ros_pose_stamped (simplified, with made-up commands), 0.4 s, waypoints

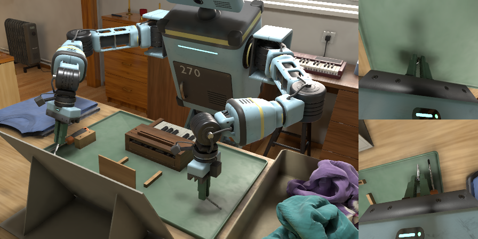R 633 -247 67, 28 -1 -96, -1 -100 1, 10. L 560 270 33, 0 7 -100, -100 0 0, 10. Base. Camera 1267 585 649, -77 -45 -44, -53 85 5
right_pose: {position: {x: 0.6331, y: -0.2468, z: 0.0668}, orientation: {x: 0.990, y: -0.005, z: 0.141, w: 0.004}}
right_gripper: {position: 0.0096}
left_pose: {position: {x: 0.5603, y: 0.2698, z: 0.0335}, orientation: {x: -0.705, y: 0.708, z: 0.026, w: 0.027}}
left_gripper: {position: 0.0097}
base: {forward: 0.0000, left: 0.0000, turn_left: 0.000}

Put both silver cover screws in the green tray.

right_pose: {position: {x: 0.6050, y: -0.2472, z: 0.0299}, orientation: {x: 1.000, y: -0.002, z: 0.022, w: 0.000}}
right_gripper: {position: 0.0004}
left_pose: {position: {x: 0.5604, y: 0.2658, z: 0.0210}, orientation: {x: -0.708, y: 0.706, z: 0.002, w: 0.001}}
left_gripper: {position: 0.0000}
base: {forward: -0.0001, left: 0.0000, turn_left: 0.000}
